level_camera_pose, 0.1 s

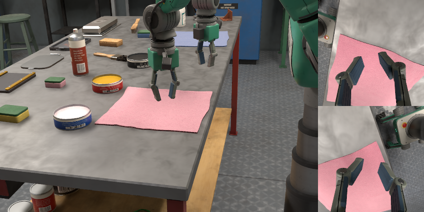R 144 416 1323, 0 100 0, 65 0 -76, 29. L -3 414 1029, 0 100 0, -95 0 -32, 29. Base. Camera 533, -2 40 92, 100 5 0
R536604581500600500565500424029 L499603507500600500405500468029 B500500500

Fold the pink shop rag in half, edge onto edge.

R536611580500600500581500442029 L507610509500600500400500491029
